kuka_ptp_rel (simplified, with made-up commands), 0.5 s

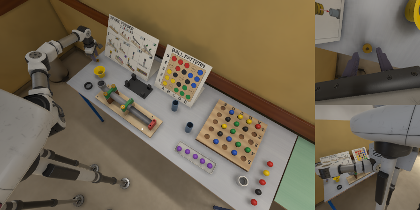R joints -53 88 107 58 83 74 70, 833 270 804, -1 0 -100, -96 -27 1, 42. Torso joints 666. Base. Camera 176 -497 1770, 42 18 -89, 37 -93 -1

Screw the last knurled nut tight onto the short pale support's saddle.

PTP_REL {A1 1.36, A2 -2.34, A3 0.92, A4 -2.45, A5 0.87, A6 -1.55, A7 0.86}
